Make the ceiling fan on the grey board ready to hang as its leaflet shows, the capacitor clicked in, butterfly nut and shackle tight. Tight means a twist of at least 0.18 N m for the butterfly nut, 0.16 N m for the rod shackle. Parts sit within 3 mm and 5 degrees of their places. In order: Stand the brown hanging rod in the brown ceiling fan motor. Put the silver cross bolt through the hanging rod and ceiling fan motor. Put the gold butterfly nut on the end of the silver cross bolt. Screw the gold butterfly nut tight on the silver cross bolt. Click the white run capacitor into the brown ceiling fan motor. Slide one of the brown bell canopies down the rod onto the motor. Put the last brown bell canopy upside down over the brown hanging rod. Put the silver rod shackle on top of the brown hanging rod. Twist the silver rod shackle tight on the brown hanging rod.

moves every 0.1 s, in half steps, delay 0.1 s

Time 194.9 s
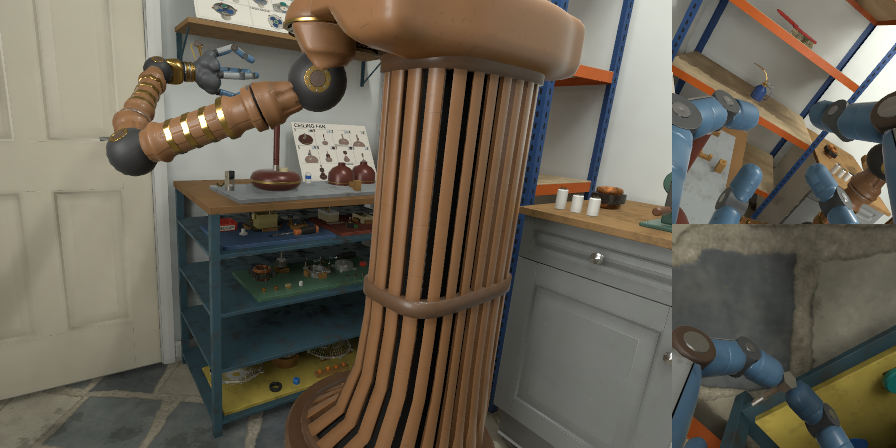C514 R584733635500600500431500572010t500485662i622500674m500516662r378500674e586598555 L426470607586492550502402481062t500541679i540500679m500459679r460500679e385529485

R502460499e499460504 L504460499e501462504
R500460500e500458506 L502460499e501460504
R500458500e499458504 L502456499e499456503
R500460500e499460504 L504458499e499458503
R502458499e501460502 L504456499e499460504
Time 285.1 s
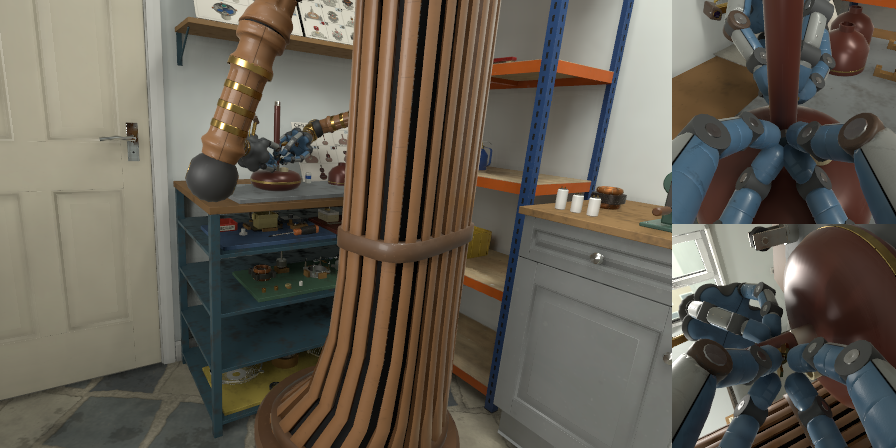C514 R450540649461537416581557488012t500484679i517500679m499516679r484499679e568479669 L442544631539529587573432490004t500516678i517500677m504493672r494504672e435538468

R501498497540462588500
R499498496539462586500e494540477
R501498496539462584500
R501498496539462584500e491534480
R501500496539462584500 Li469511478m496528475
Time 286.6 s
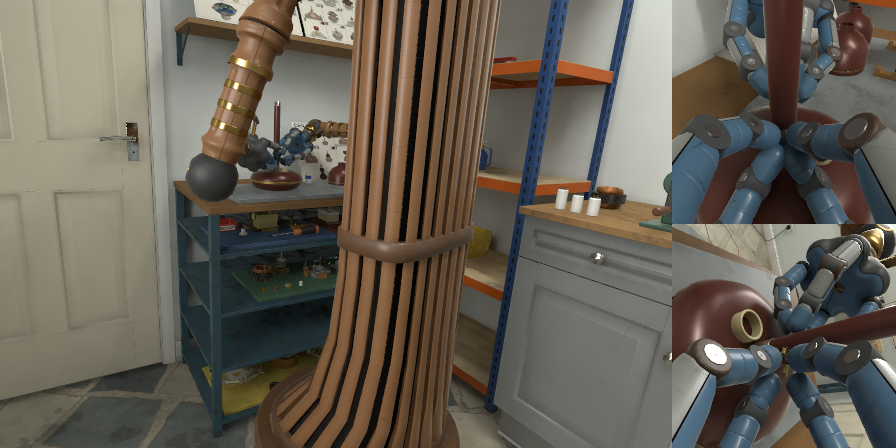C514 R451540648462537416410464525013t500483679i517500679m500517679r484500679e565507651 L442544631539529587573432490004t500517678i517500677m503493672r494504672e435538468

R501500496536464581500
R501498496537464580500e488512489
R501498496537464580500
R501498497537464580500e489510491
R501498497537466578500 Li470511479m497528474
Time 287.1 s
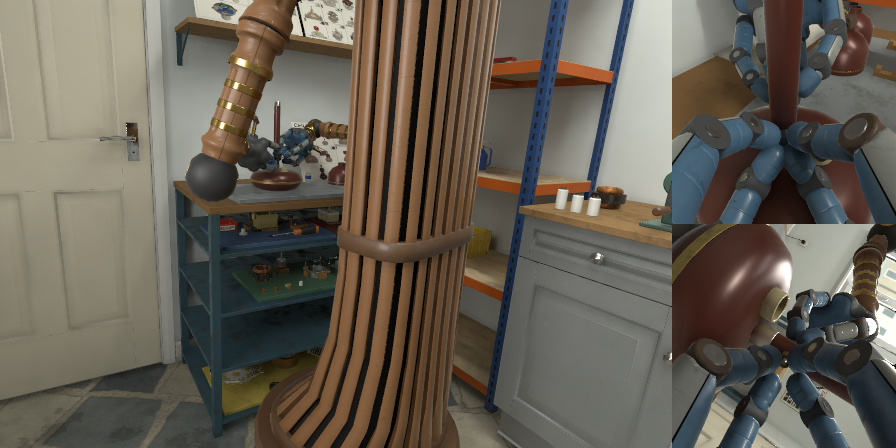C514 R451541648462538415462410477013t500483679i517500679m500517679r484500679e562511647 L442544631539529587573432490004t500517678i517500677m503493672r494504672e435538468

R501498496537464578500e489508493
R501498496534466575500
R498498494522480545500
R496502489507494515500
R494504483
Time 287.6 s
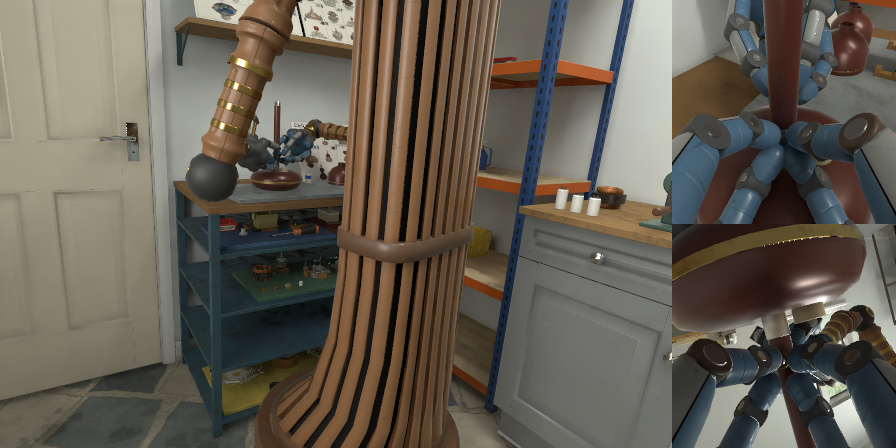C514 R450541648462538416532420450013t500483679i517500679m500517679r484500679e560514644 L442544631540529587573432490004t500517678i517500677m504493672r494504672e435538468

R492506482498500501500
R492506484491500505500 Lm496529473
R494506487482502502500e491502497
R497504492479514469500m501500501e504486513 Lt500479486
R500500494480524435500e516478522
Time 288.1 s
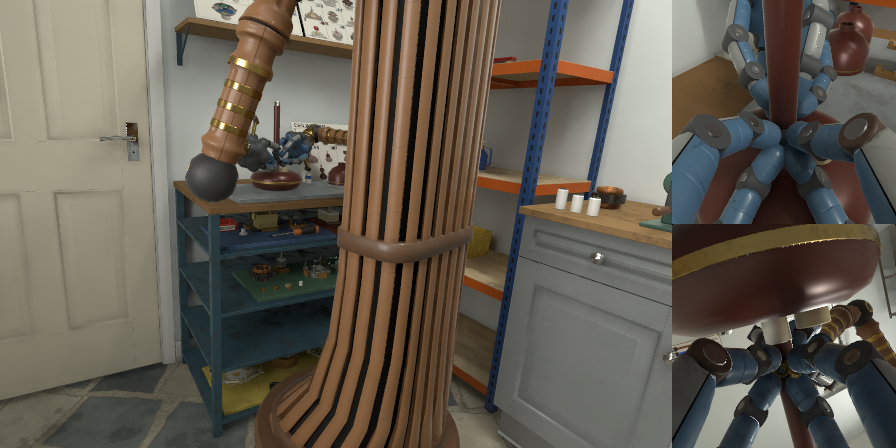C514 R449542645461531413534417455013t500483679i517500679m500516678r484500679e559516642 L442544631539529587573432490004t500517678i517500677m504493672r494504672e435538468

R500498494475528420500 Lt500478486
R498500494466532417500 Lt500475484r524496480
R496500495456532418500m498503502e497486516
R496502493445530419500m497504502 Lt500477486i470511480m497530473r526494478
R497502492449530418500e495490510
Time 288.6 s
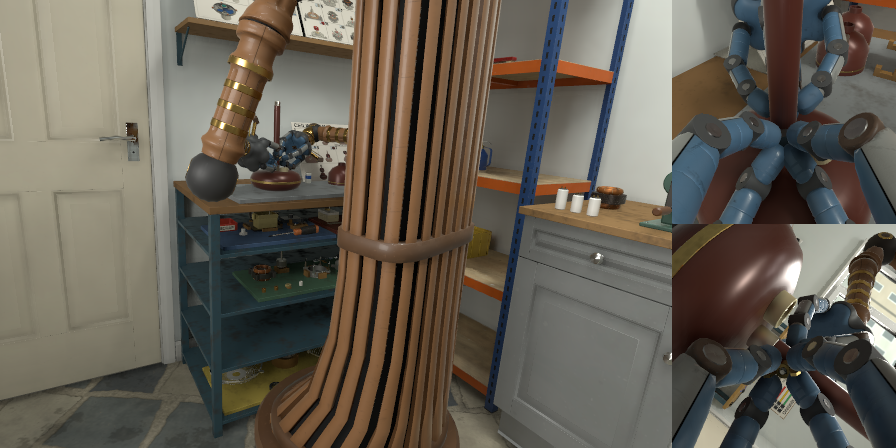C514 R449542645461533414461409483011t500483679i517499679m502514678r482501679e562512646 L442544631539529587573432490004t500517678i517500677m503493672r494504672e435538468

R499500492460528418500m496505503r502498499e505482515 Lt500477485i470510479m496529472r524496480
R500498494468528418500i499501499m495506504e511476521
R501498496476528415500m496506503r502497499 Lt500478486i471510480m496529473r523496481
R501498497478528415500m500501500 Lr525494479
R499498496469532415500i499506500m502498499r502496499e508466529
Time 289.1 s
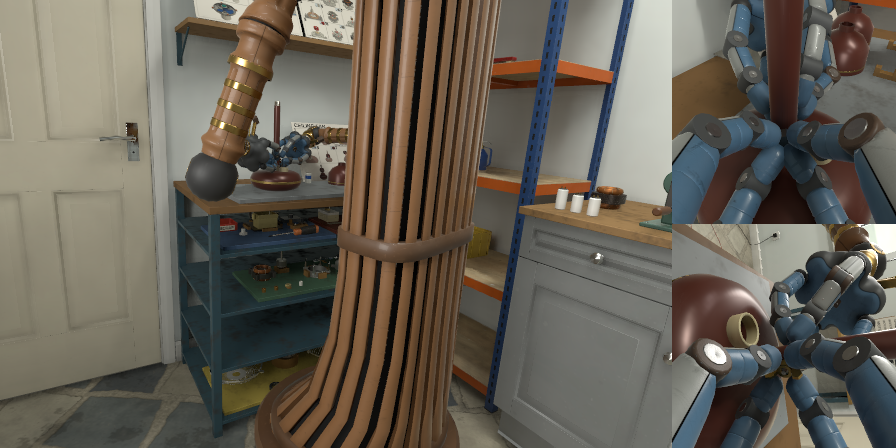C514 R449542644461531413410466528016t500483679i517496679m498519681r482502679e564507651 L442544631540529587573432490004t500517678i517500677m503493672r494504672e435538468

R498498494461534416500r502495499
R500500494451532417500i502507502m501498499 Lt500481488i474510483m496527476r522495482
R497504492445530419500r502496499e488490508 Lt500478486i471509480m496529473r525495479
R497502492452530419500i503506502e493478517
R498500494463528415500i504506502r503498499e502466525
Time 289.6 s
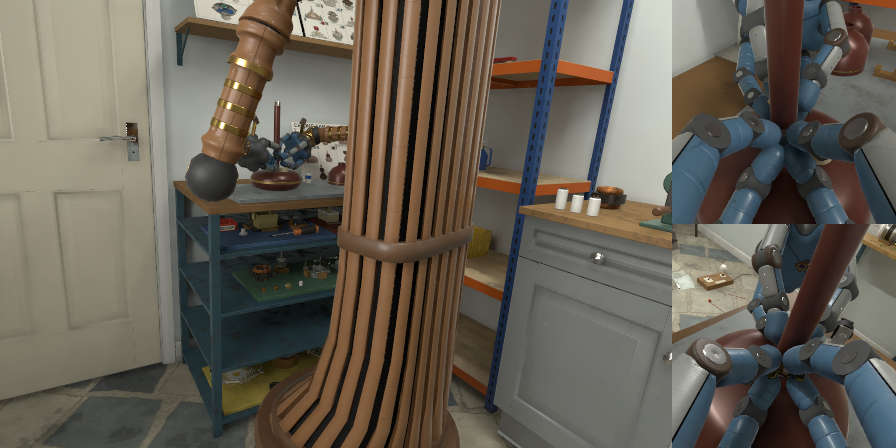C514 R449542644461528412429552548014t500483679i514498677m499517679r483499679e565501656 L442544631540529587573432490004t500517678i517500678m504493672r494504672e435538468

R501498496471528413500i505506503
R501496497477530413500e508446535
R497494497473532414500r501500500
R492498496465534415500e491452528
R493502492455532416500t500498501i496502498
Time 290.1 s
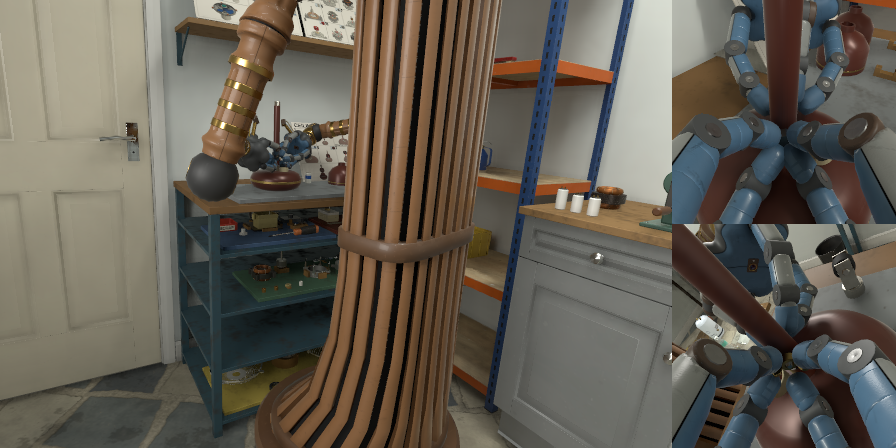C514 R449541645461534414506594534012t500485678i521502681m500517679r484498679e568488663 L442544631539529587573432490004t500517678i517500677m503493672r494504672e435538468

R497504491447532417500t500496502i496501498r501500499 Li471510481r526495478
R499504490449532416500i496501498r501500499e482478515
R499502492458528413500t500494503i496501498r501501499e482458523
R498498494468528410500t500495503i496501498e484440528
R499494496476530409500 Lr525494479
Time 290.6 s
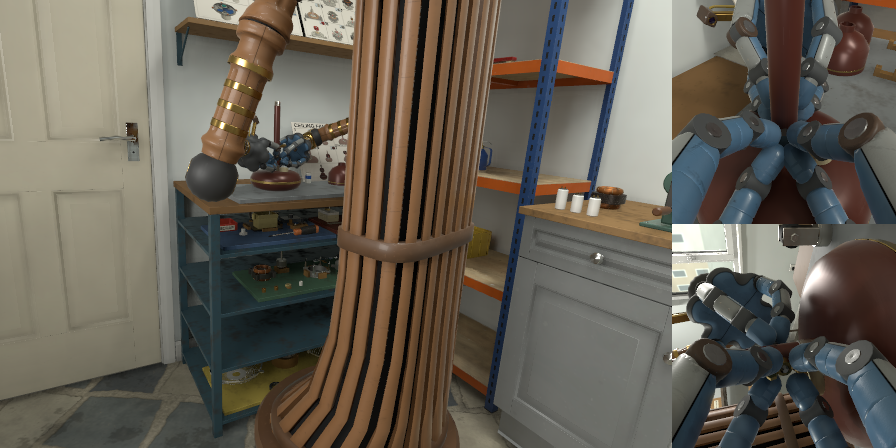C514 R448542645460527412578560483014t500483679i518501679m500517679r484501679e564480669 L442544631540529587573432490004t500517678i518500678m504493672r494504672e435538468

R499494498487522437500t500501500r501496500
Rt500502499
R499498498501502496500i497502498r499494501
Rt500501499r498493501
Ri497502498r497492501
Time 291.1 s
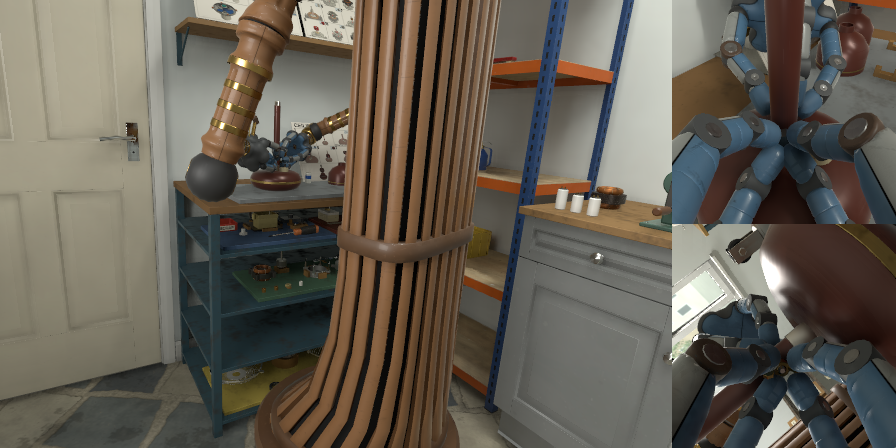C514 R448542645461535415592517465015t500482679i517500679m500517679r486504677e563468673 L442544631540529587573432489004t500517678i517500678m504493672r494504672e435538468

Rr497492502
R503492503502500499500r496492502
R506488511506500498500t500501500
R507488515e504502499 Lt500480488i472508482r522496483
R506490513503498503500i499500500r500503500e504514494 Lt500483490i475508484m496526477r519496486
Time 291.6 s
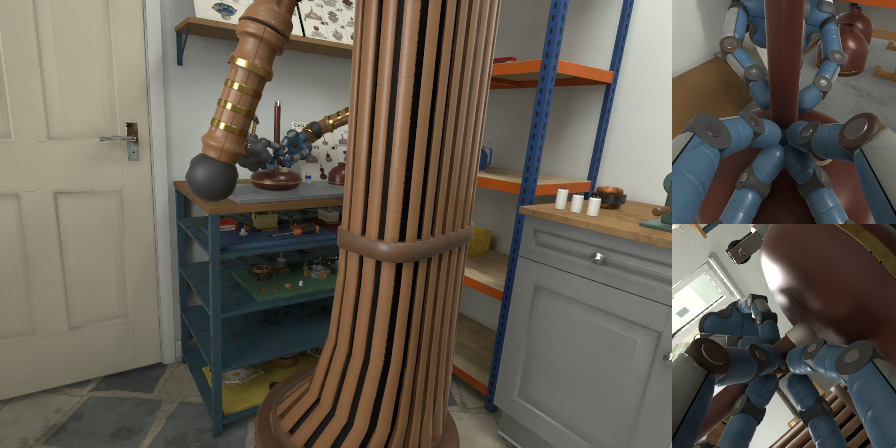C514 R449541646461537415592517465014t500482679i516501678m500517679r483496679e563467674 L442544631540529587573432489004t500517678i517501678m504493672r494504672e435538468

R504492507515486533500t500501499i501498501r501505500 Lt500486492i480507488m496520483r513496490
R500496500531470568500i502498502 Lt500485491i479507487m496522481r515496489
R501498497539462586500i502499501
R502500499541460592500e505552477 Lt500483490i477507486m496524479r517496487
R499498498541460590500
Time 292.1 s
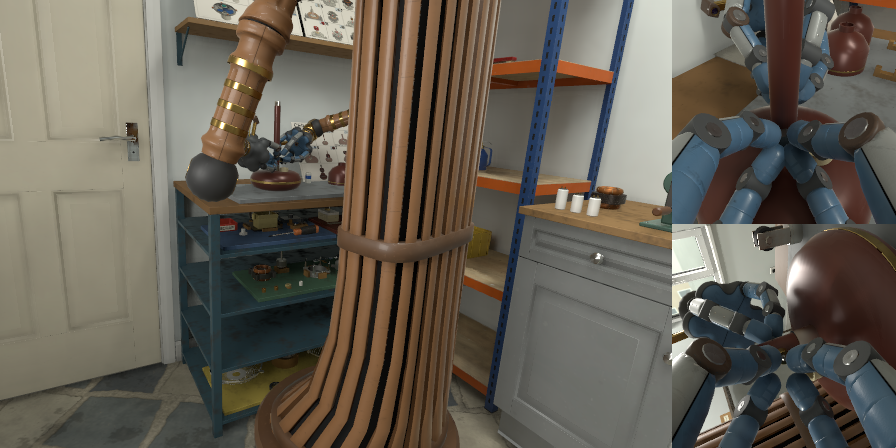C514 R450540649461537416580560490013t500483678i516500679m500517679r483500679e567476670 L442544631539529587573432490004t500518678i517500678m503493672r493504672e435538468

R499498498540462588500 Lt500481489i475507484m497526477r519496486
R501500496539462586500e497544478 Lt500480488i474507483m497527476r520496485
R501500496539462586500 Lr520496484
R501498496539462586500e491538480
R501498496539462586500
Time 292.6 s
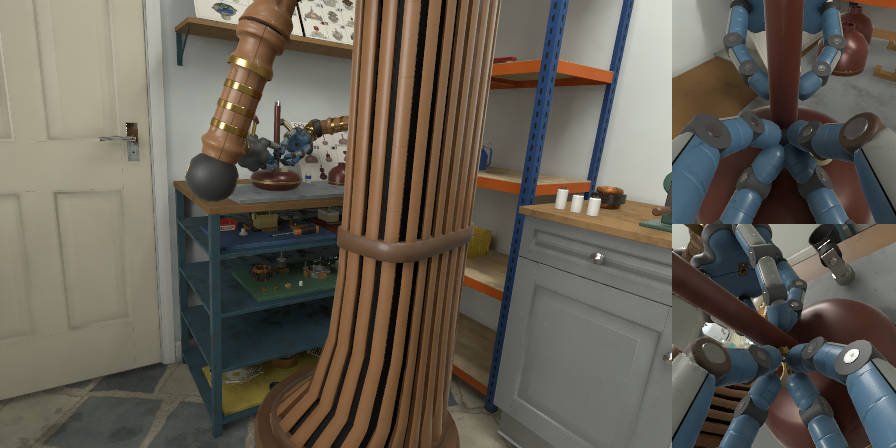C514 R450540649461537416503592539013t500483678i517500679m500517679r483500679e569489663 L442544631539529587573432490004t500518678i517500678m503493672r494504672e435538468

R499498496539462584500
R499498496538462582500e487530481
R501498497538462582500
R501498497538464582500e489524485
R499498496537464580500e490516489
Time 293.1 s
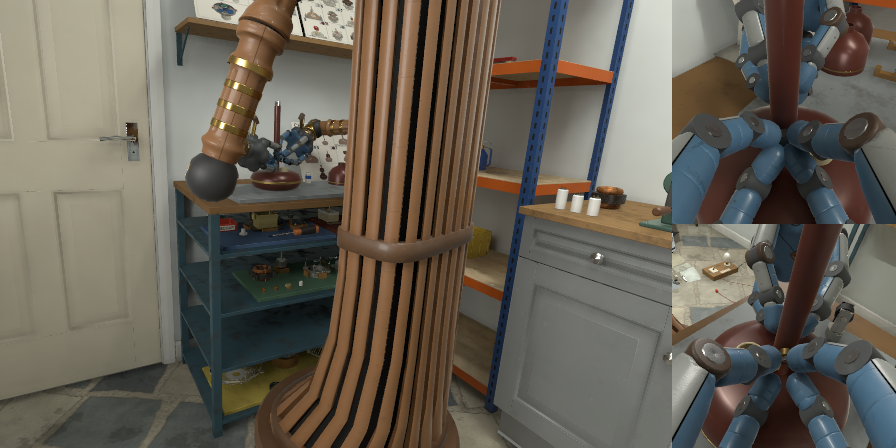C514 R450540649462537415426542552013t500483678i517500679m500517679r483500679e567498657 L442544631539529587573432490004t500518678i517500678m503493672r493504672e435538468

R499498496536466576500e490510495
R499500496532468571500
R499498498533468573500e487516487
R499498498536466576500
R501498496537464580500
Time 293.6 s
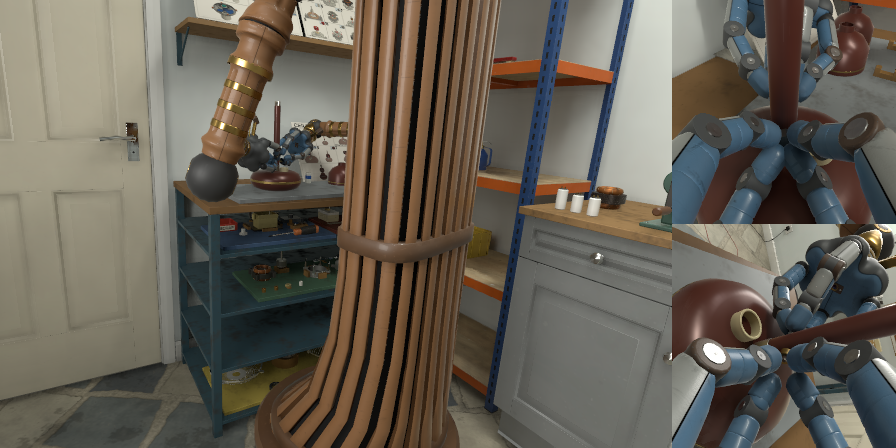C514 R450540649462537415410464525013t500483678i517500679m500517679r483500679e566503653 L442544631539529587573432490004t500518678i517500678m503493672r493504672e435538468

R499498496538462582500e485518488 Lt500484491i480507488m497522481r515496489
R499498496538464582500 Lt500486492i481507489m496520483r514496490
R499498496537464580500e469542464
R501498496537464578500e462546456 Lt500484491i479507488m497522481r515496489
R501500496537466578500 Lt500483490i477507486m497524479r517496487
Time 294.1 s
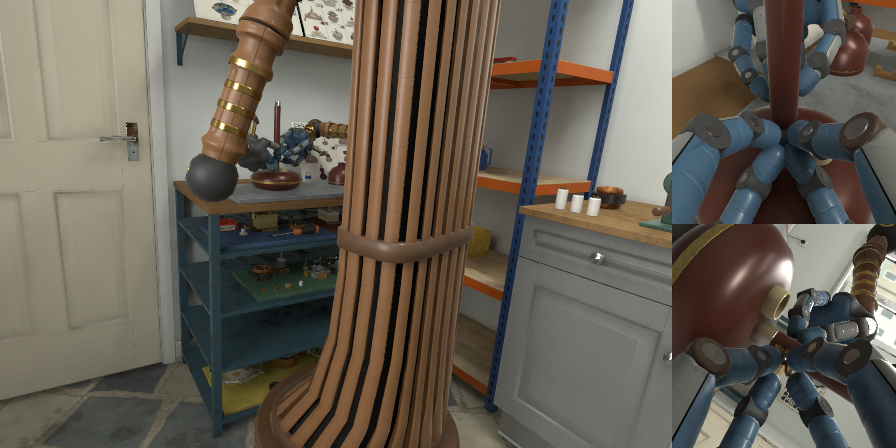C514 R450540649462537415463410477013t500483678i517500679m500517679r483500679e561511647 L442544631539529587573432490005t500518678i517500678m503493672r493504672e435538468

R501498497537466578500
R501498496529472560500
R500500494513486527500
R496502487
R494502481500500500500e499502498 Lt500481489i476507485m497525477r518496486
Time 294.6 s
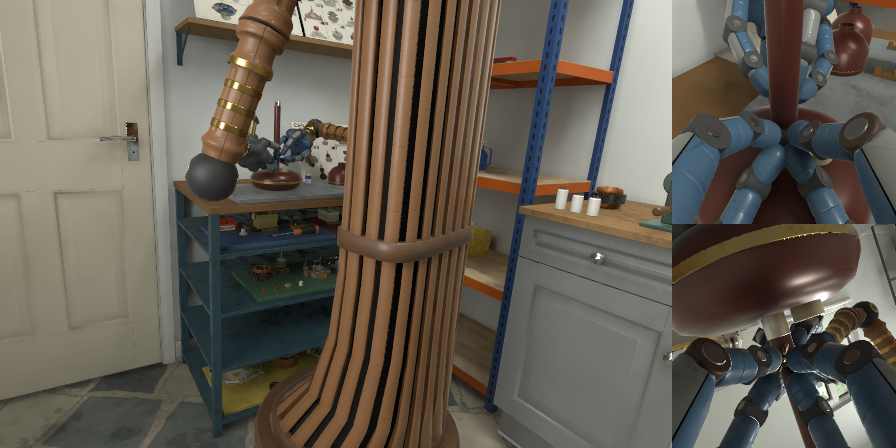C514 R450541649462538416525417451013t500483678i517500679m500517679r483500679e558516641 L442544631539529587573432490004t500518678i517501678m503493672r493504672e435538468

R493504479496500501500e498506494 Lt500479487i472507482m497528474r522496483
R494506481489500504500e490508491 Lt500478486i471506481m496529473r523496482
R497506486483508487500r502502499e499498503
R500502494480520452500m500501500e511484515
R501498497476528428500 Lt500478486i471507480m496530472r523496481
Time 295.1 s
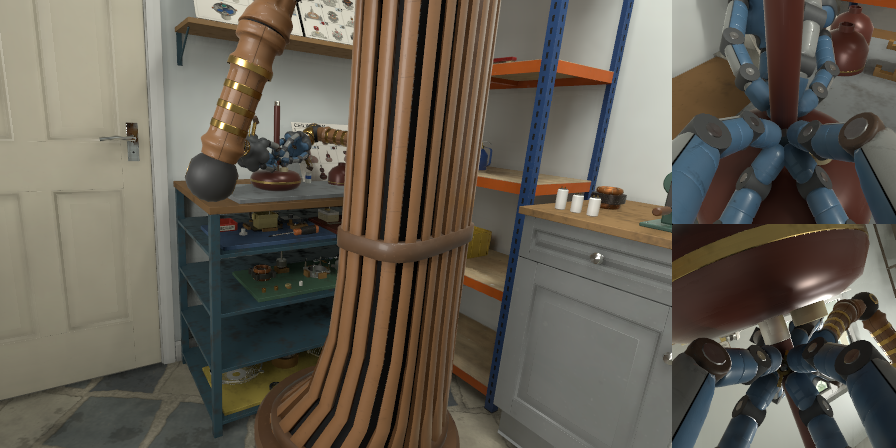C514 R449542645461533414522413457011t500483678i517500679m500515678r482499680e558517640 L442544631540529587573432489004t500517678i517500678m503493672r494504672e435538468

R501498497464530419500m499503501r502501499e504486518
R499502496454532419500 Lt500481489i474507484m496528475r522495483
R498502494448530420500m499503502r500499500e492492509 Lt500484491i479508488m496524479r518495487
R497500492446528421500r500499500 Li478507487r518495486
R497498492458528419500t500501500m498503502e504488511 Lt500480488i474507483m497527475r520496484
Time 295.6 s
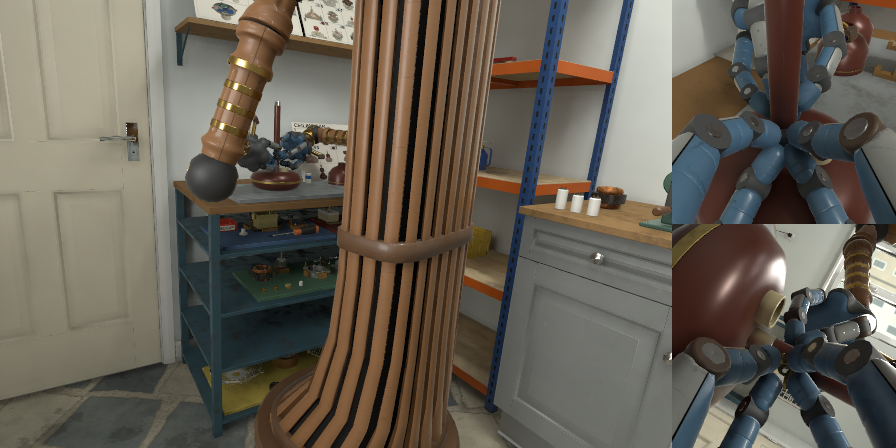C514 R449542645461530413447415495013t500483679i517500679m501516678r484500679e559515644 L442544631540529587573432489004t500517678i517500678m503493672r493504672e435538468

R500498494470526417500m498503502e513480519 Lt500477486i470506480m497530472r524496481
R501496497476528417500 Lt500478486i471507480r525495479
R499496498478530417500e513472527 Li471507481r524495480
R497498497472530417500i499505500m498499499
R496498495462532418500i500506500e501478521
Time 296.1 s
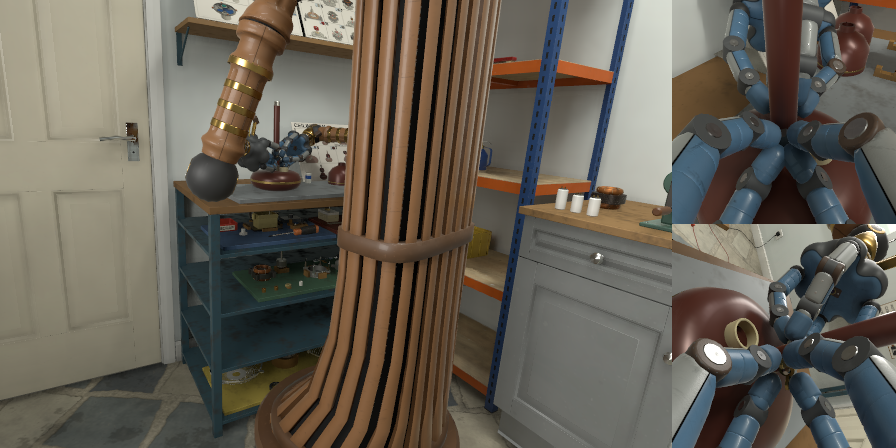C514 R449542645461534414408482534016t500483679i517495678m500520681r484500679e563510648 L442544631539529587573432490004t500517678i517500678m503493672r494504672e435538468

R497500492452532419500i501505501m498498499
R499504492446530421500i503504502m499498499e492494507
R498502494452530419500i503504502m499497498e496486512
R499500496463528415500i504504503
R501498496471528415500i504503502m499497498e511464528 Li472507481r525495479
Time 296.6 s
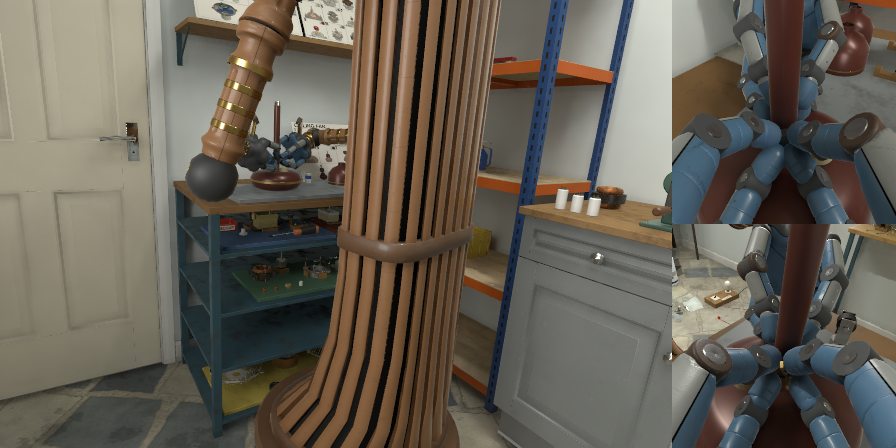C514 R448542645460526412440565546016t500483679i515500678m500519680r484500679e564505652 L442544631539529587573432490004t500517678i517500678m503493672r494504672e435538468

R499494498478530415500i502500501m498497499
R497494497476530415500
R494498496468534416500i499498499m497496499e499462528
R496500493457532417500i498498499 Li471507481m497530471r526496478
R497502492448532420500t500498501i498498499e484484514
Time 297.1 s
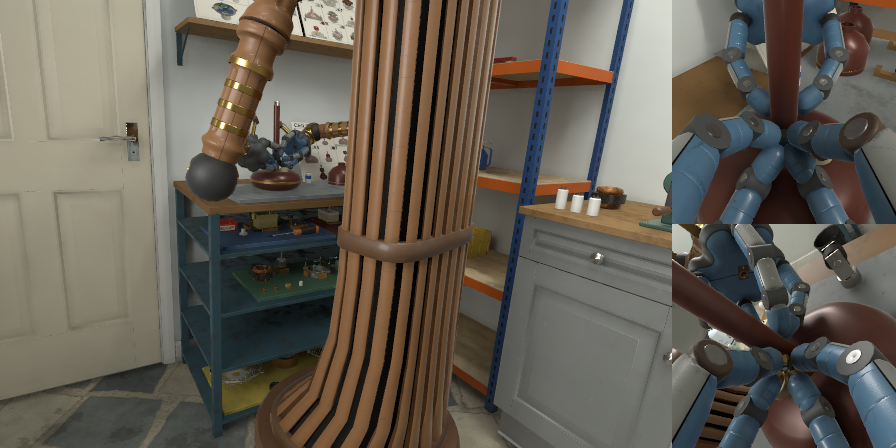C514 R448542645461534414521594528012t500485678i519502680m500518679r484500679e567495660 L442544631539529587573432490004t500517678i517500678m503493672r494504672e435538468

R497502491448532420500t500497502m498496498e487484513
R497500492457530415500t500496502e492470520
R501496496466528412500t500496502e495452529
R501494497475528412500t500498501m499498499
R500494500484524427500
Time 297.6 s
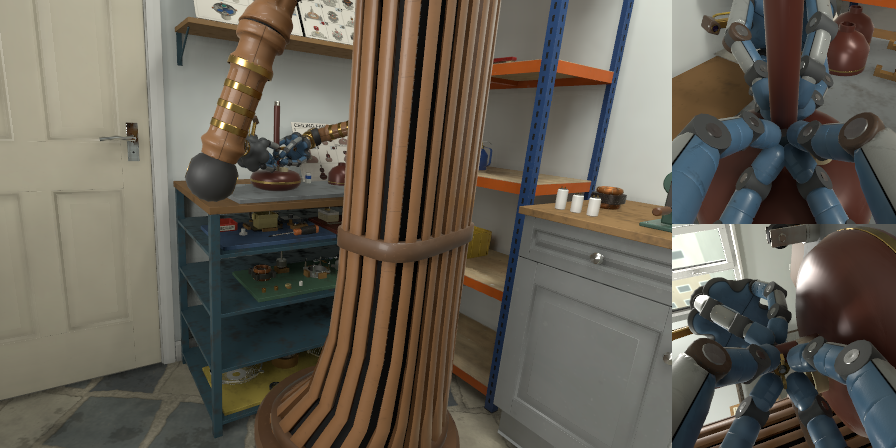C514 R448542645460528413584549477013t500482679i517500679m500515678r483502679e566486665 L442544631539529587573432490004t500517678i517500678m503493672r494504672e435538468

R499496498494514464500t500501500m499499500
R499496498499504490500
Rt500502499m498500500r499495501
R499498496t500502499m498500499r498496501 Lt500478486i472508482r527496477
Rt500502498
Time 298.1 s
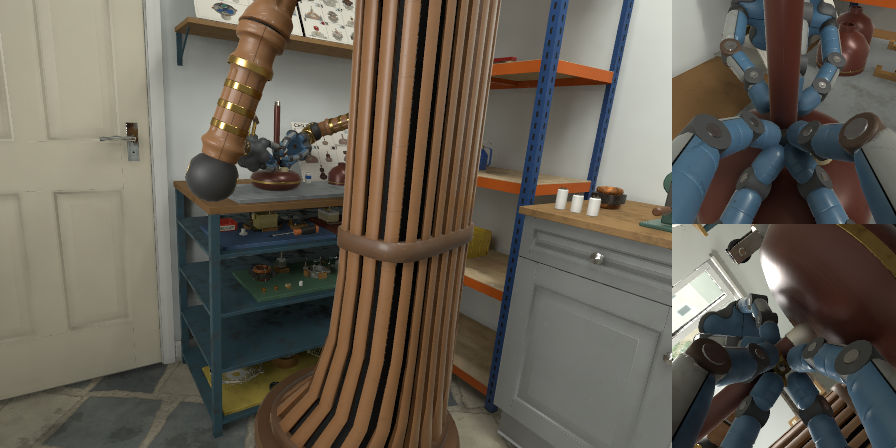C514 R448542645461535415592517465014t500481680i517500679m500516679r485501678e566479669 L442544631539529587573432490004t500517678i517500677m503493672r494504672e435538468

R499498496t500502498
R501496504504500501500t500503499r497497502
R506494511506500498500
R508492512
R506492511503498503500r500502500
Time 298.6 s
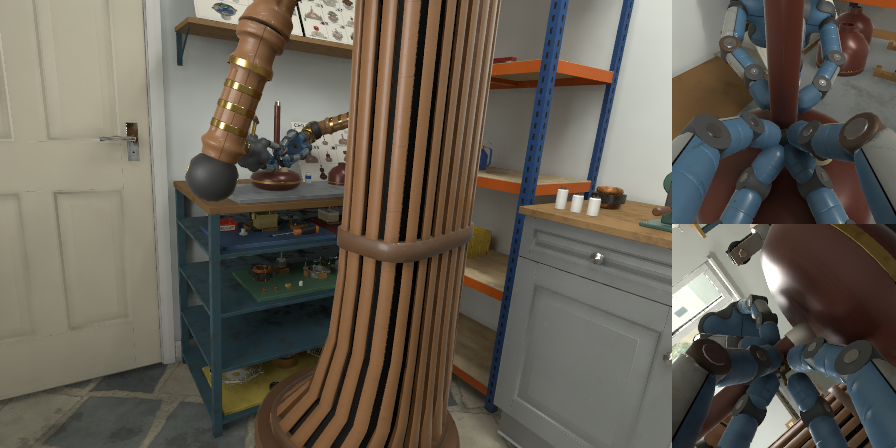C514 R449542647461537415592517465013t500484679i517500679m500517679r483498679e566478669 L442544631539529587573432490004t500517678i517500678m503493672r494504672e435538468

R504494505516486535500t500499500m500499500r501502499e499512496 Lt500482490i478508487m497526477r522497482
R502498499532470571500m501500501r501502499 Lt500486493i482507490m496521483r518497486
R501498496539462586500m501501501 Lt500485491i480506488m496523480r519497484
R501498496540462588500e499544477 Lt500480487i474506483m497527475r520496484
R501498497539462586500 Lt500482489i477506486m497517487r515496489
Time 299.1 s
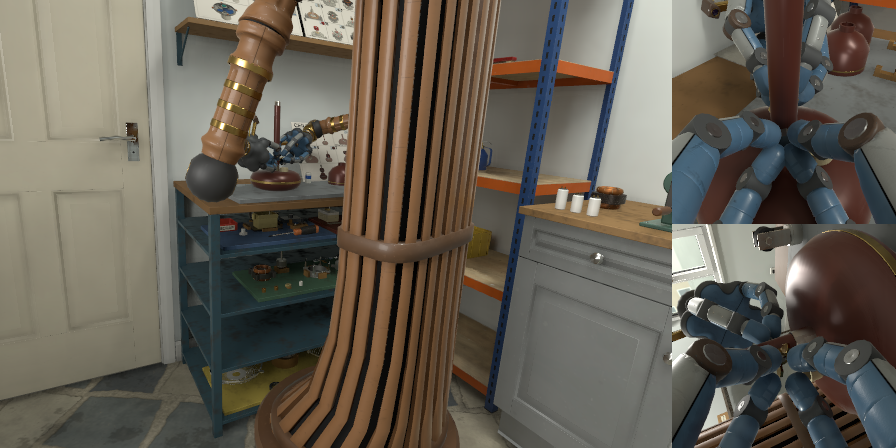C514 R450540648461537416579561490013t500484679i517500679m499516679r483500679e568484666 L442544631539529587573432490005t500518679i517500678m503493672r493504672e435538468

R501500497541462585500 Lt500485491i481506488m497515489r517495487
R501500496541462585500e490540478 Lt500483490i478505487m497517488r514496490
R501498496539460586500 Lt500478486i472504481m497518487r518496486
R499498498539462584500e487530481 Lt500476484i470504479m497521485r521496484
R499500498538462582500
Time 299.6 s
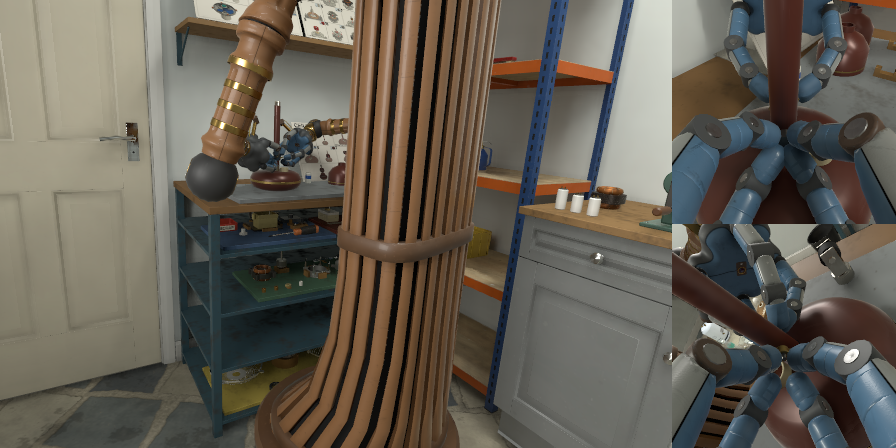C514 R450540648461537416504592539013t500484679i517500679m500517679r483500679e568495659 L442544631539529587573432490004t500517678i517500678m503493672r493504673e435538468

R499498498538462582500e486526484 Lt500478486i470507479m497525479r526496477
R499498496536464583500
R499498496538464582500e488524483 Lm497526478r527496476
R501500496538462582500
R501498496538462582500
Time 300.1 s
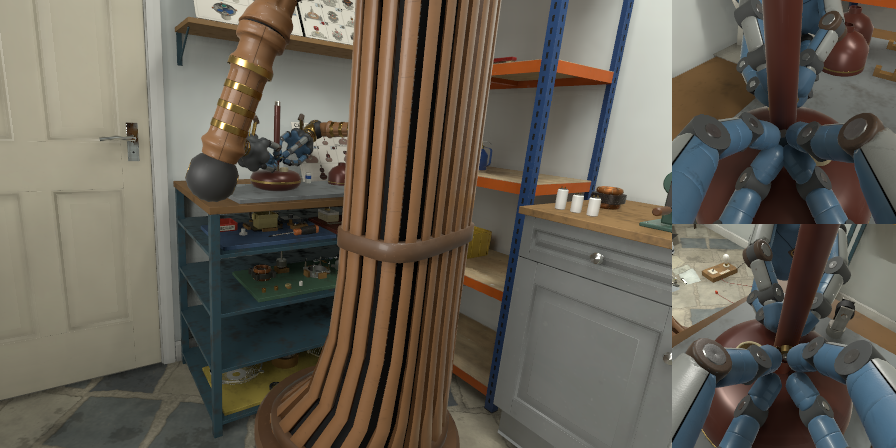C514 R450541648461537416427544553013t500484679i517500679m500517679r483500679e566503654 L442544631540529587573432489004t500516678i517499677m504493672r494503672e435538468

R499498496537464580500 Lt500483490i476508485m496520484r522495482
R499498496537464580500 Lt500482489i475508484m496522483r523495481
R499498496537464580500 Lt500479487i471508481m496525480r526495478
R499498496537464580500 Lt500478486i470507480m496526478r527495476
R499498498537464578500e487510494
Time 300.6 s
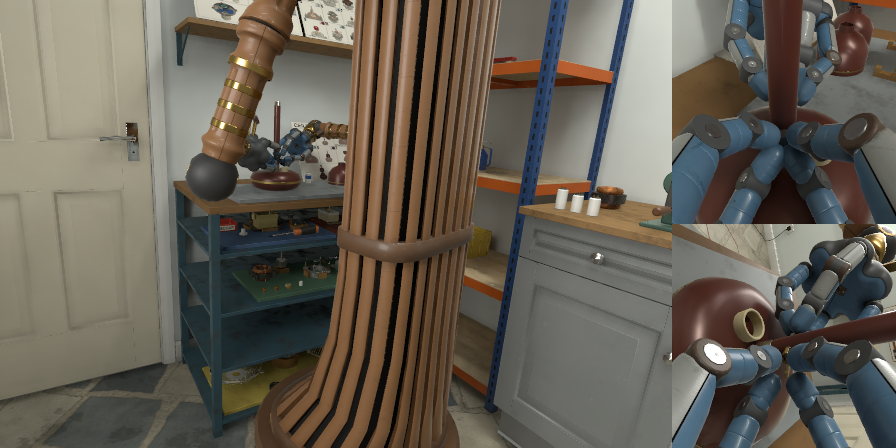C514 R450541648462537415411461523013t500484679i517500679m500517679r483500679e563510648 L442544631540529587573432489004t500517678i517499677m504493672r494503672e435538468

R501498497537466578500
R501498497537466578500e489508493 Lt500479486
R501498496537464578500
R499498496537464578500 Lt500480488i473508482m496524480r526495478
R498498494536466576500e489508493 Lt500485491i479508487m496519485r520495483
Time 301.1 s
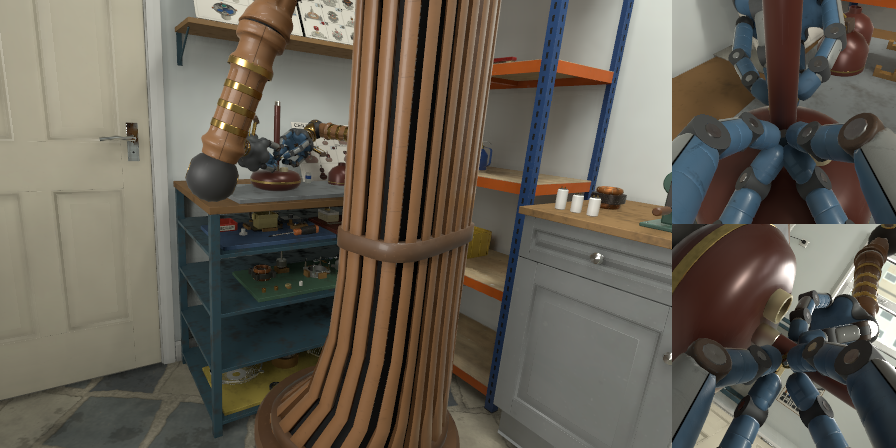C514 R451541649462538416464410476013t500484679i517500679m500517679r483500679e561513645 L442544631540529587573432489004t500516678i517499677m504493672r494503672e435538468

R501498496536466576500 Lt500482489i475508484m496522482r523495480
R501498496528474558500 Lt500480487i472507481m496525479r526495477
R497500492 Lt500478486i470507479m496527477r528495475
R496504487502498506500
R494508481 Li470508480
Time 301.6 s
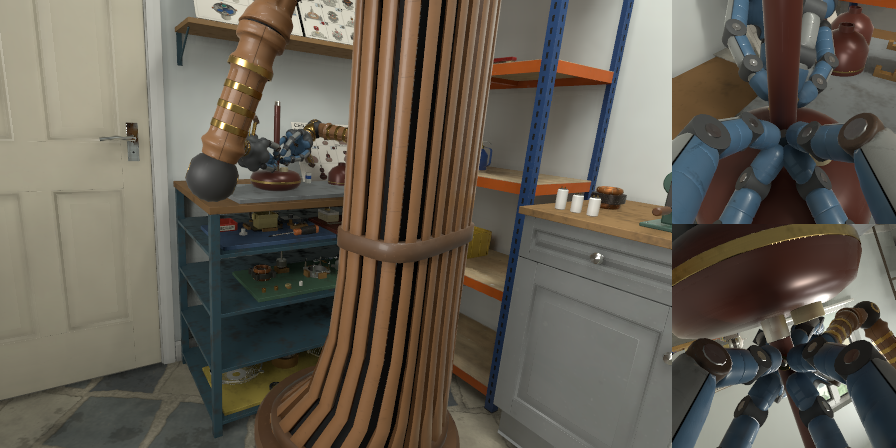C514 R450541648462538416524416451013t500484679i517500679m500517679r483500679e559516642 L442544631540529587573432489004t500516678i517499677m504493672r494503672e435538468

R494508481496500501500
R495506485489500504500
R496504489482508483500m502500500
R497500492480520448500
R500498494475528426500m501501501
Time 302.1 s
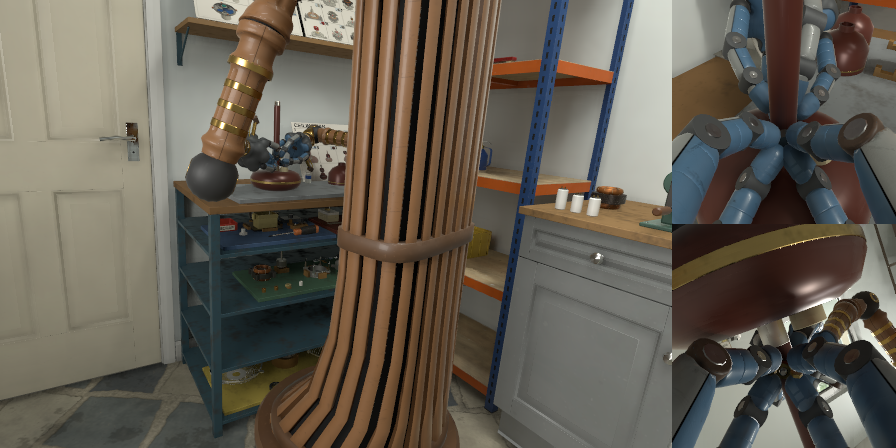C514 R449543645461532414521412458012t500484679i517500679m500516678r483500679e558518640 L442544631539529587573432490004t500516678i517499677m504493672r494503672e435538468

R500500494464532419500 Lt500479487i471508481
R498502494453532417500m499502502e497492509
R496504493445530419500m497503502r502497499
R497504492448528420500e496496506
R497502492459528417500m496504502r502496499e506490513
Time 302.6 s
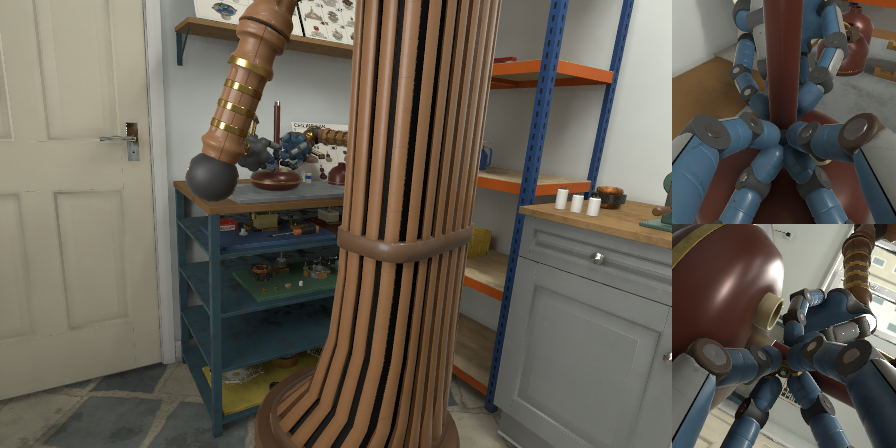C514 R449542645461529413446416497011t500484679i517500679m503515678r482502679e558517641 L442544631540529587573432490004t500517678i517499678m504493672r494503672e435538468

R498498494471526415500m495505503r502496499e513482519
R501498496476528415500i499501499m495505503r503496499
R501498497478530415500r502496499e514474523
R499498496469530415500i499506499m501499499
R498498494459532417500i500506501m502498499r502496500e502482518
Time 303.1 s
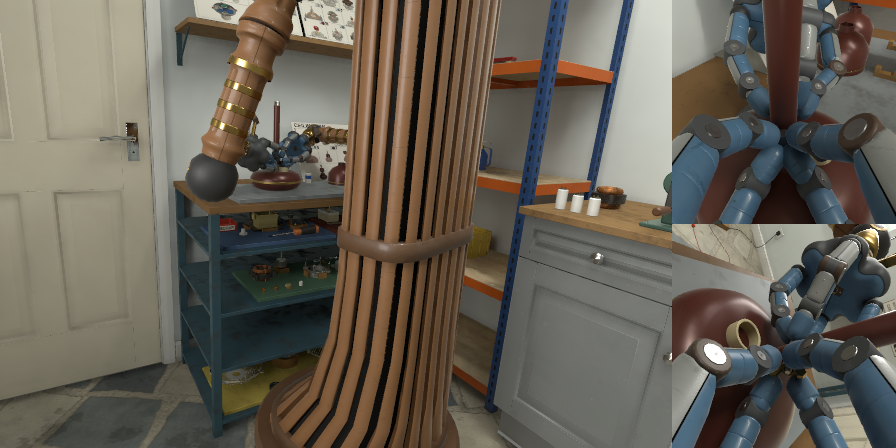C514 R449542645461534414408483535015t500484679i516495678m498519680r483501679e562512645 L442544631540529587573432490004t500516678i517499678m504493672r494503672e435538468

R498502494452532419500i501507501 Lt500483490i475509484m496525479r525495478
R497502492446530421500i502507502e492494507 Lt500480488i472508481m495527476r528495475
R497502492452530421500i502507502r502498499e497488511
R498500494464528419500i503507502e506478519
R499498496474528416500 Li472509482
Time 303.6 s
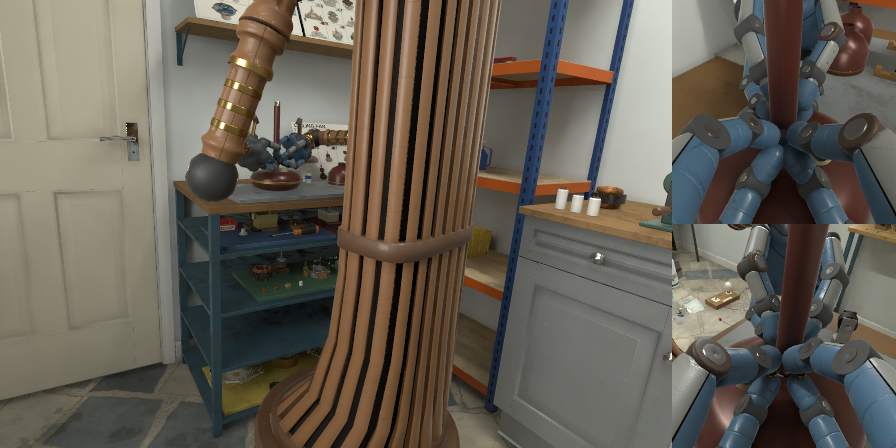C514 R449542644460526412441566546014t500484679i514498677m500517679r483498680e563509649 L442544631539529587573432490004t500517678i517499678m504493672r494504672e435538468

R499496498478528415500i502506501r501500498
R497496499474530416500i499504500r501500499e509460533
R493498498468534416500i497503499
R494502496457532417500i496502499r501501500 Li472509481m497524480
R497504492448530420500t500497502i497502499e487486511 Lt500478486i471508480m496522483r529494473
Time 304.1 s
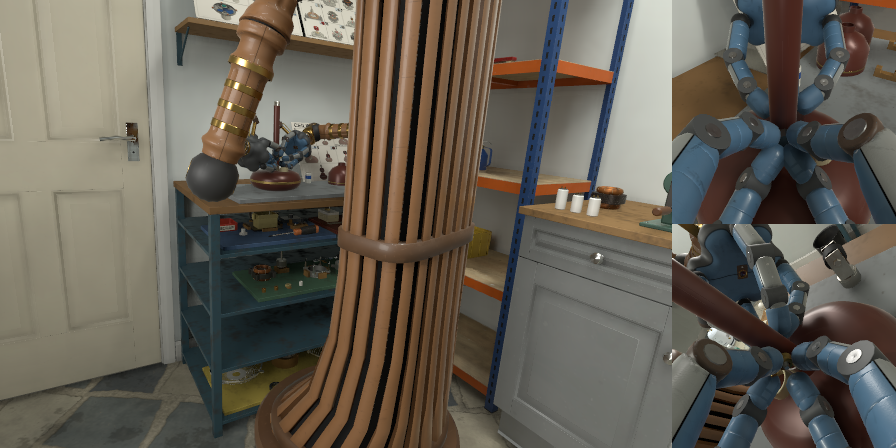C514 R448542645461534414521594528012t500485678i520502681m500517679r484498679e566500656 L442544631539529587573432490004t500517678i517499678m504493672r494504672e435538468

R499504492447530419500i497501498e491484511
R499502492457530415500t500496503i497501498r500501500e498474520
R500498494466530412500t500496502i497500498e505458528 Lt500480488i472509482m496524481r528495475
R501496497475530412500
R499496498484524427500t500501500
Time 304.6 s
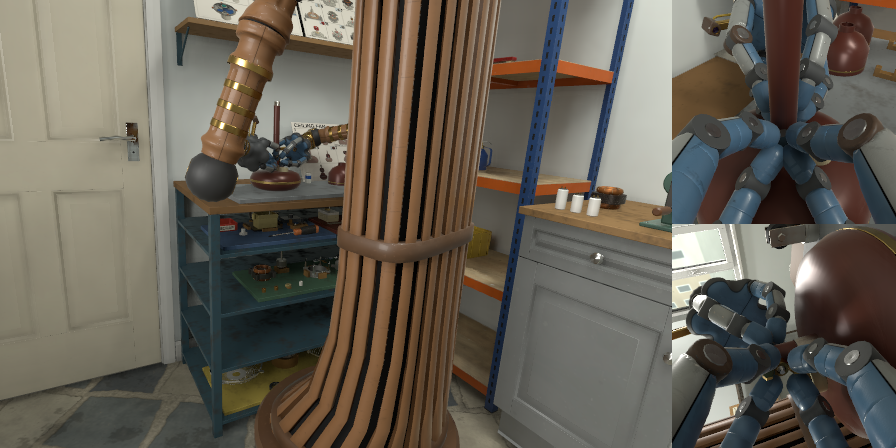C514 R448542645460528413584549477015t500482680i517501679m500517679r483502679e566493661 L442544631540529587573432490004t500516678i518499678m504493672r494503672e435538468

R499496498494512462500t500502499r501495500
Rr500494500
hold
Rr499493500 Lt500482488m496524480
R500496500r499492501
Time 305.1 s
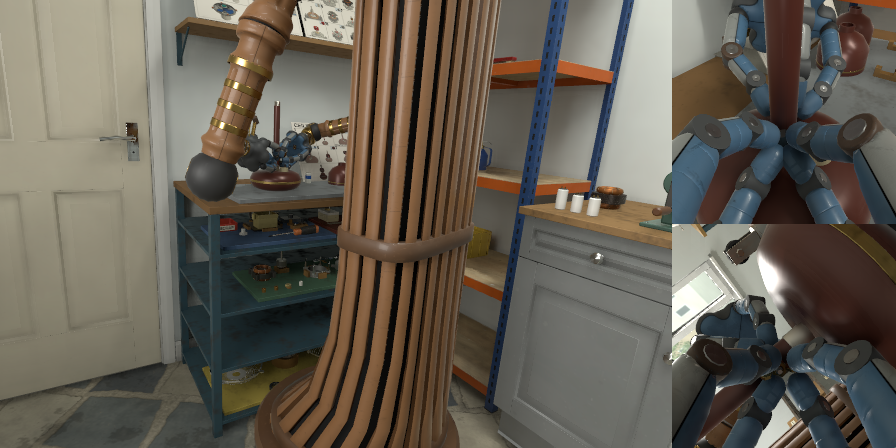C514 R448543645461535415592517465014t500483679i517500679m500517679r484504678e567486665 L442544631539529587573432490004t500516678i517499678m504493672r494503672e435538468

R503490508504502499500
R506486513506502498500r499494501 Lt500481488i472509481m496525479r528495474
R509486514i498500499 Lt500480488i470509480m496526478r529495473
R506492511508492516500i500499500r501499499e494498502 Lt500480487m496527477r530495472
R501496504524476551500i501498501r501503500e491518492
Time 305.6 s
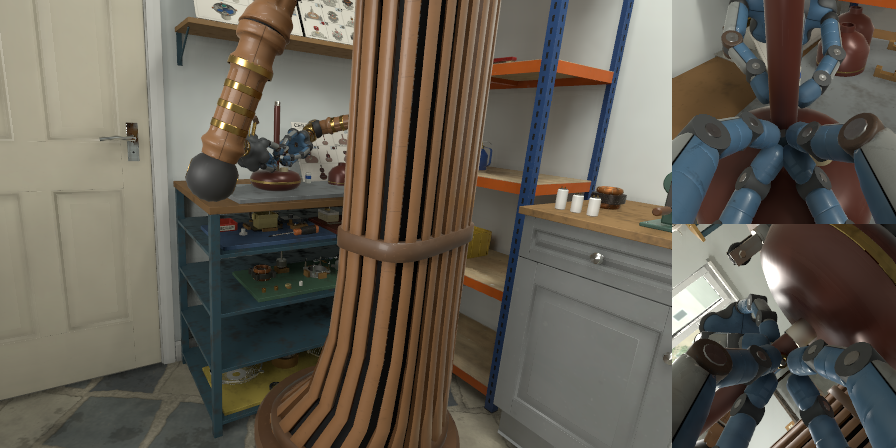C514 R449541648461538416592517465014t500483679i515502678m500517679r482495679e569484666 L442544631539529587573432490004t500516678i517499678m504493672r494503672e435538468

R499498498536466576500r500504500
R501498496539462586500r500504500
R501498497539462586500e490538478
R501500497539462586500 Lt500483490i474508484m496524481r526495477
R501498497539462586500 Lt500485491i476508485m496521483r524495479
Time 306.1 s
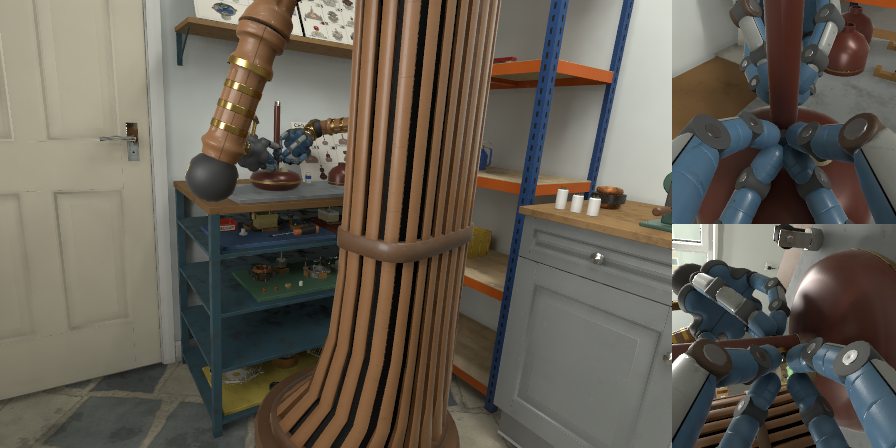C514 R450540649461537416563578505014t500483679i516500679m500517679r483500679e568492661 L442544631539529587573432490004t500516678i517499678m504493672r494503672e435538468

R499498496539462584500e488530483 Lt500482489i473508482m496524480r527495476
R499498496538462582500 Lt500479487i469508479m496527477r529495473
R499500496537464580500
R499500496537464580500e486522484 Lt500480487
R501498496538462582500
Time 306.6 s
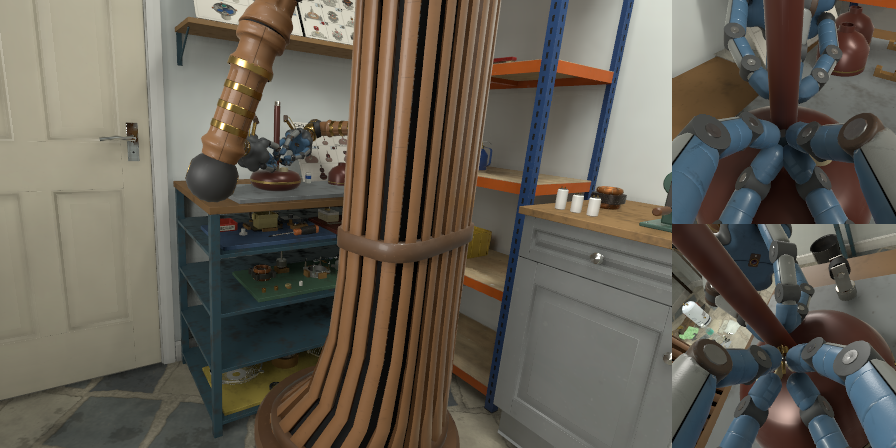C514 R450540649461537416481587547014t500483679i516500679m500517679r483500679e567501655 L442544631539529587573432490004t500516678i517499678m504493672r494503672e435538468

R501498497538462582500e485518486 Lt500481488i470508480
R499500496538464582500 Lt500486492i478508487m496520484r522495481
R499498496538464582500 Lt500485492i477508486m496522483r523495480
R501498496537464580500 Lt500486492i478507487m496520484r522496482
R501498496537464580500 Lt500481488i473506482m496524479r519497485
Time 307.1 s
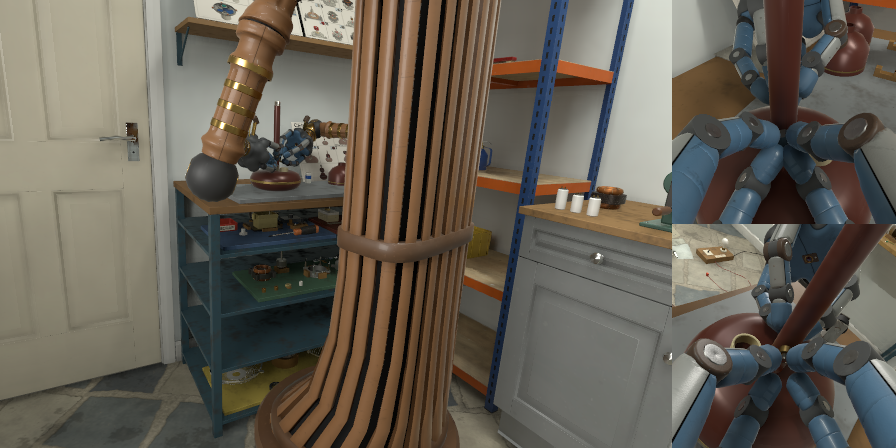C514 R450540648461537416416523549014t500483679i516500679m500517679r483500679e564508650 L442544631539529587573432490004t500517678i518499678m504493672r494503672e435538468

R501498497538464582500 Lt500479487i470506480m496527477r522497483
R501498497537464580500e485510492 Lt500479486i469507478m496525479r526496477
R499498498537464578500 Li470507479
R501498496537464578500 Li470507480r526495478
R499498496537466578500e489508493 Lr527495477
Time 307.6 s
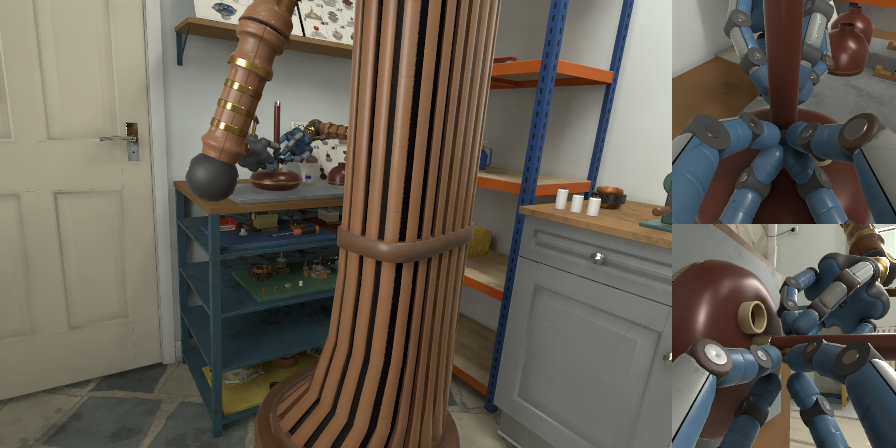C514 R451540649462537415419443512014t500483679i516500679m500517679r483500679e561513645 L442544631539529587573432490004t500516678i517499677m504493672r494503672e435538468

R499496496537466578500 Lt500479486i469507479m496526478r527495476
R501498496536466576500
R501500496536466576500e490506495
R499498498537466578500 Lm497527477r528495475
R499498498536466575500
